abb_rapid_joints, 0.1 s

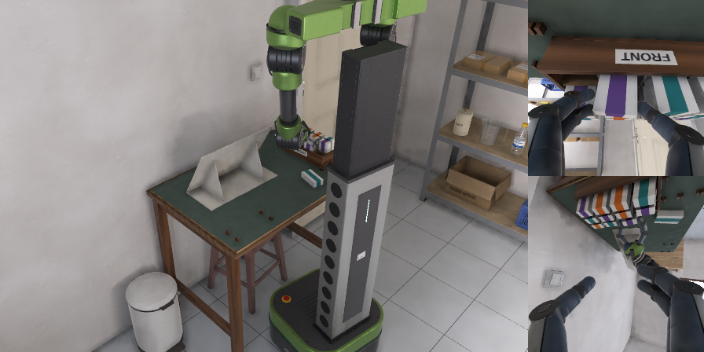R joints 60 10 90 -102 95 -20, 432 -435 1147, 27 84 -47, -96 19 -22, 57, tips 0 -38 146, 12 37 147, -12 37 147. L joints -48 8 65 -51 -21 -67, 455 -226 920, 16 -69 -71, 99 15 7, 55, tips 0 36 144, 12 -37 147, -12 -37 146. Torso joints 837. Base. Camera -1218 1221 2168, 68 -48 -55, -57 -82 0
T_ROB_R: MoveAbsJ [60.2,10.1,89.7,-102.0,94.8,-19.7], vmax, fine, tool0;
T_ROB_R: g_MoveTo 57.1;
T_ROB_R: Set_thumb [0.0,-37.5,145.7];
T_ROB_R: Set_index [11.5,36.8,146.6];
T_ROB_R: Set_middle [-11.5,36.7,146.7];
T_ROB_L: MoveAbsJ [-48.4,8.0,64.6,-51.2,-21.0,-67.0], vmax, fine, tool0;
T_ROB_L: g_MoveTo 55.5;
T_ROB_L: Set_thumb [0.0,35.9,144.0];
T_ROB_L: Set_index [11.5,-36.6,146.5];
T_ROB_L: Set_middle [-11.5,-36.7,146.4];
Set_torso [836.6];
Set_base [0.0,0.0,0.0];

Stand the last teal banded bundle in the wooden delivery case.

T_ROB_R: g_MoveTo 56.9;
T_ROB_R: Set_thumb [0.0,-37.4,145.8];
T_ROB_R: Set_index [11.5,37.1,146.6];
T_ROB_R: Set_middle [-11.5,37.1,146.7];
T_ROB_L: MoveAbsJ [-48.2,6.5,70.0,-43.8,-23.5,-75.1], vmax, fine, tool0;
T_ROB_L: g_MoveTo 55.8;
T_ROB_L: Set_thumb [0.0,35.8,144.9];
T_ROB_L: Set_index [11.5,-37.2,146.6];
T_ROB_L: Set_middle [-11.5,-37.3,146.5];
Set_base [0.0,-0.1,0.0];
